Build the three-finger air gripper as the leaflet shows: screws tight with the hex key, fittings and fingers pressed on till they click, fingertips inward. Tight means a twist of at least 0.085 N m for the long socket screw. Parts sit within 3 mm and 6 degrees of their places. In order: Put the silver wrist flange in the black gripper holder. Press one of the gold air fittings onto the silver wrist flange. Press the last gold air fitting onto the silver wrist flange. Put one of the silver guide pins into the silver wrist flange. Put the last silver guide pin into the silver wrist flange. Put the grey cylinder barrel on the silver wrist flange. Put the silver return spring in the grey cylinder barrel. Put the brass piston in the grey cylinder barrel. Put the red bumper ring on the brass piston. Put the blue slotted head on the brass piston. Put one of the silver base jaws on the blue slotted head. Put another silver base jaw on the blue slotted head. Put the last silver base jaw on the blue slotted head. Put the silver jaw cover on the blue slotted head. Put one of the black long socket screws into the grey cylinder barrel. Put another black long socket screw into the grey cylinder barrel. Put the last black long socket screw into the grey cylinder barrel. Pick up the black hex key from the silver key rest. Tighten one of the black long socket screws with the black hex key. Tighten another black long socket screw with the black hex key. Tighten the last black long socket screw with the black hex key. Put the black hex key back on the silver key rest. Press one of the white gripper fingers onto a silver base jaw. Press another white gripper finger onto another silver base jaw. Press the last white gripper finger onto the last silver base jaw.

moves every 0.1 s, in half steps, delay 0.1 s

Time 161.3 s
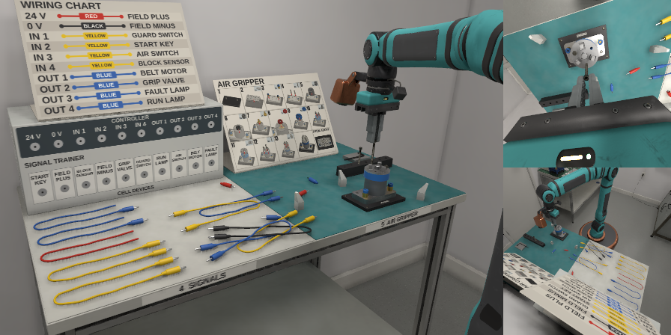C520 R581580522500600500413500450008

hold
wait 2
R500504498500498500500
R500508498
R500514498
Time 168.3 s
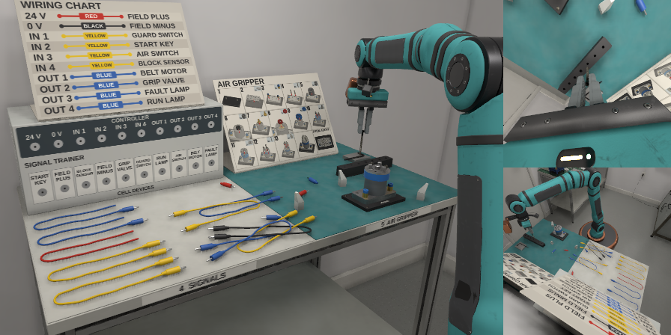C520 R586586566500600500400500507009

R492448425500512500500
R491446397500524500500
R488452375500532500500
R487456363500534500500
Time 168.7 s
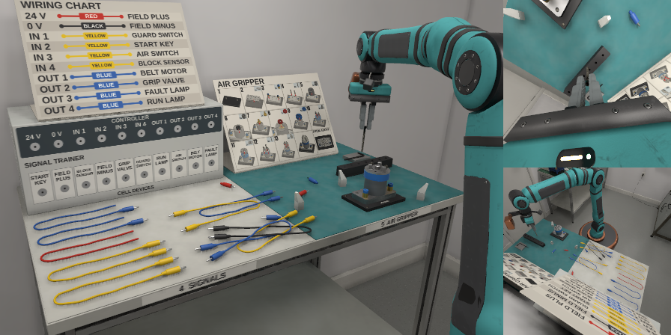C520 R585579554500600500401500515009

R485460357498534500500
R486464353498536500500
R485468355498540500500
R487474361500540500500
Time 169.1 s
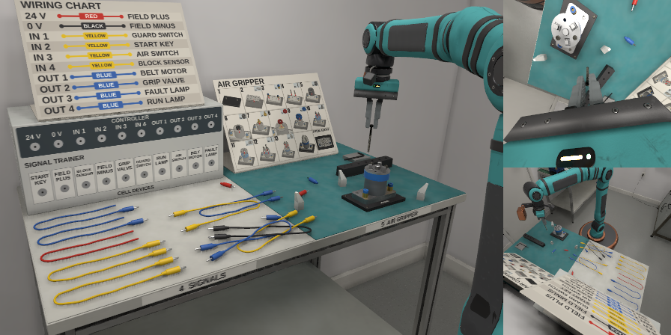C520 R583573531500600500406500534009

R488488379500530500500
R489502399
R493514434
R496520462498502500500
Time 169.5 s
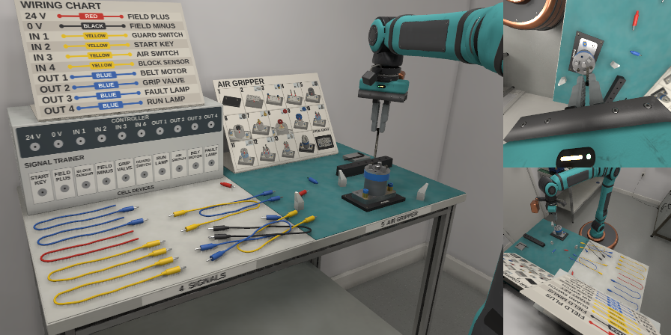C520 R581571514500600501412500548009

R499516484
hold
hold
hold
